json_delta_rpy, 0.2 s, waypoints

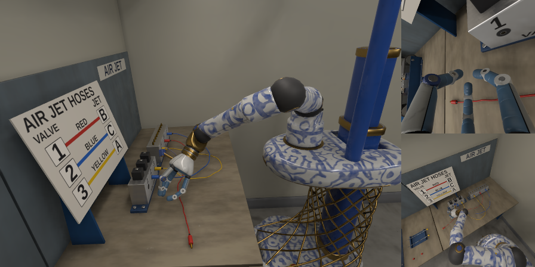R 618 265 76, 54 54 -64, -44 -47 -77, 23, tips 0 -20 147, 17 9 146, -17 10 146. Base. Camera 448 884 572, 5 -91 -41, -100 -3 -6

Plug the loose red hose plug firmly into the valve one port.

{"arm": {"position": {"x": -8.2, "y": 19.0, "z": -4.9}, "rotation": {"roll": -1.9, "pitch": 2.0, "yaw": 8.5}, "thumb": {"thumb_x": 0.0, "thumb_y": 0.4, "thumb_z": 0.1}, "index": {"index_x": -0.1, "index_y": -0.2, "index_z": -0.2}, "middle": {"middle_x": -0.2, "middle_y": -0.1, "middle_z": 0.0}}, "base": {"forward": 0.1, "left": 0.0, "turn_left": 0.0}}
